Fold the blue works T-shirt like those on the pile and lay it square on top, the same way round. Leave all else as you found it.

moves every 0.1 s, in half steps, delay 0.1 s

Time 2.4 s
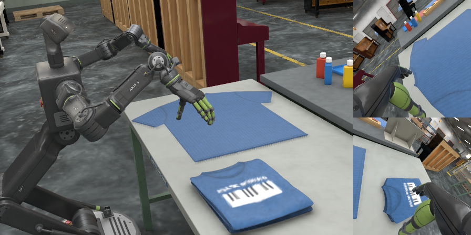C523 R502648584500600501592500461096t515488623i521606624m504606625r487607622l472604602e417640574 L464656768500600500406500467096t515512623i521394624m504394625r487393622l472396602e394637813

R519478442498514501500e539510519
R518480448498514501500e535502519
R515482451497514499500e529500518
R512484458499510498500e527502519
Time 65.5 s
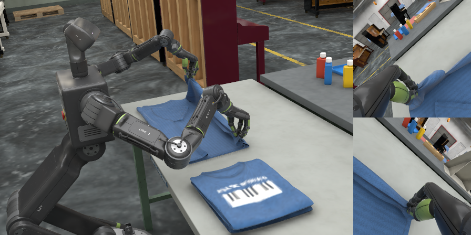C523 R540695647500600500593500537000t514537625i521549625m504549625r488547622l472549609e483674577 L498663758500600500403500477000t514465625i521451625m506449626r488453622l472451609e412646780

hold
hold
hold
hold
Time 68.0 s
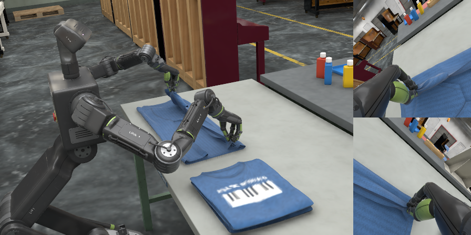C523 R535698645500600500593500537000t514537625i521549625m504549625r488547622l472549609e475675574 L477677749500600500414500449000t513465625i521451625m506448626r488453622l472451609e397652780

R496504498 L470548485498478501500
R496504498 L474548487500480500500
R496506498 L478546490501480502500e502516496
R496506498 L483544491501482502500e506516494
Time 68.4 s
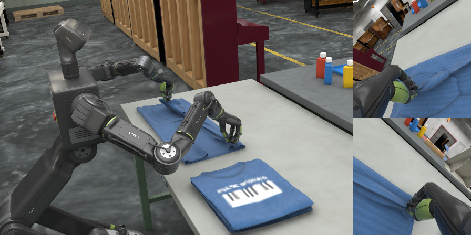C523 R534699645500600500593500537000t514537625i521549625m504549625r488547622l472549609e475676573 L470688746500600500424500435000t513464625i521451625m506448626r488453622l472451609e395657780

R497504499 L486540492500484500500e504516495
R497502499 L490534494500486500500
R496502500 L492528495501488502500
R497500499 L496516498
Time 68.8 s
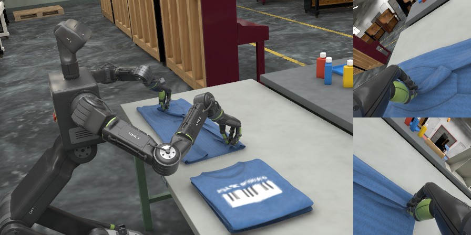C523 R534701644500600500593500537000t514537625i521549625m504549625r488547622l472549609e474677573 L467697744500600500433500426000t513464625i521451625m506448626r488453622l472451609e396660779

L499504498500498500500
hold
hold
Rt506535483m500491495 Lt507464483r500499500
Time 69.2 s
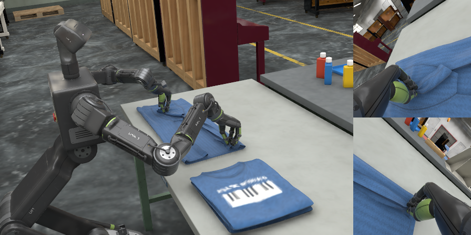C523 R534701644500600500593500537000t514537625i521549625m504549625r488547622l472549609e474677572 L467699744500600500435500424000t512464625i521451625m506448626r488453622l472451609e397661779

Rt504525489i499489495m500498497r499505500l499505501 Lt505474489i499509496m499505497r499495500l499495501
Rt502505497i500505500m500510500r500510500l499512501 Lt503494497i500494500m498493499r500488500l499487501
Rt502490500i501515501m501513500r499522502l500518500 Lt502508500i499484501m499490499r500485500l500480501
Rt502487500i501516500m501515500r500516501 Lt502512500i499484500m500488499r500484500l501485500
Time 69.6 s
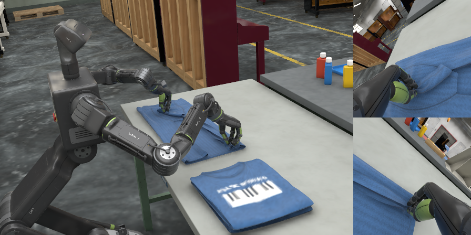C523 R534701644500600500593500537000t514539623i520553626m503554625r487554622l471557610e474677572 L467699744499600500435500424002t513462624i522447626m504443625r487446622l471443610e397661779

Rt501486501i501515499m501512500r500510499l501507499 Lt502514501i499485499m500489500r500489500l501494499
Rt500494500i500506499m501507500l501504499 Lt501506500i500494499m500494500l501497499
Rt500499501i500501500m500502501 Lt500501500
Rt500501500l500502500
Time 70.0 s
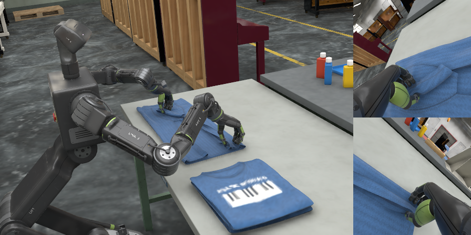C523 R534701644500600500593500537028t515525624i521568625m504568625r487568621l472568609e474677572 L467699744499600500435500424028t515475624i521432625m504432625r487432622l472432610e397661779

R497498499 L497498499
R496498498 L496498498
R494498497 L495498496
R491500496 L494500494
R490500494 L492500491
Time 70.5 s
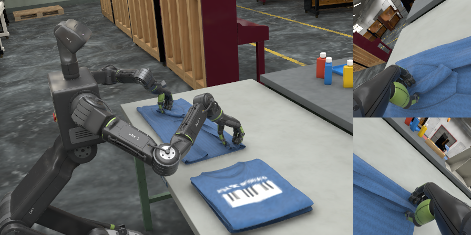C523 R533701644500600500593500537026t515526624i521567626m504567626r487568621l472570609e474677572 L467699744500600500435500424027t515474624i521432625m504432625r487432622l472430609e397661779

R488500495 L491500489
R484500493 L489500486
R481500491 L488500484
R477500493 L486500480
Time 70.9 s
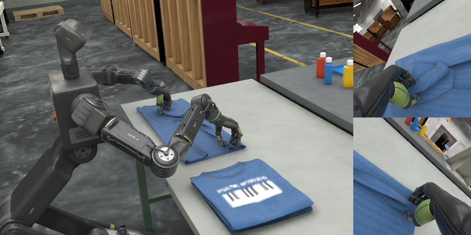C523 R531702643500600500593500537026t515526624i521567626m504567626r487568621l472570609e473677570 L465700742499600500435500424027t515474624i521432625m504432625r487432622l472430609e397662778

R474498492 L485498479
R475498489 L485498479
R475498489 L483498480
R473496490 L482494478e510498497
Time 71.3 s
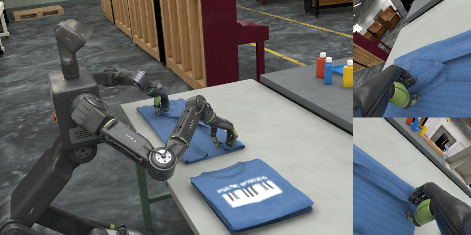C523 R526702641500600500593500537026t515526624i521567626m504567626r487568621l472570609e471678567 L462700737500600500435500424027t515474624i521432625m504432625r487432622l472430609e399663777

R473492490 L482490478e512490497
R476484491 L485484479e516480500
R479478492 L487478482500500500500e517472501
R483470494 L490470487e515466503
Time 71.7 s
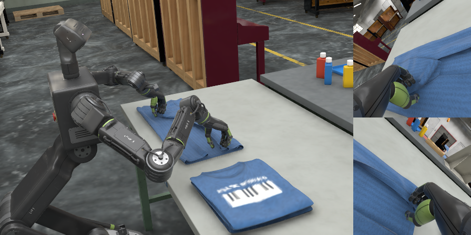C523 R520700639500600500593500537026t515526624i521567626m504567626r487568621l472570609e469677563 L459698732500600500435500424027t515474624i521432625m504432625r487432622l472430609e401661777

R488466495 L492468491e514464501
R492476498 L494478494e508476502
hold
hold
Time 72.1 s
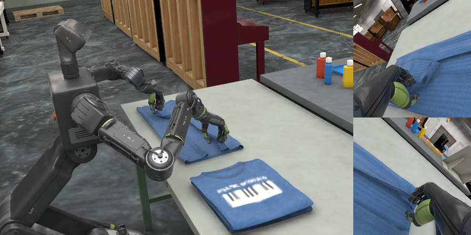C523 R518695638500600500593500537026t515526624i521567626m504567626r487568621l472570609e469675562 L457693730500600500435500424027t515474624i521432625m504432625r487432622l472430609e404655777

hold
hold
hold
hold
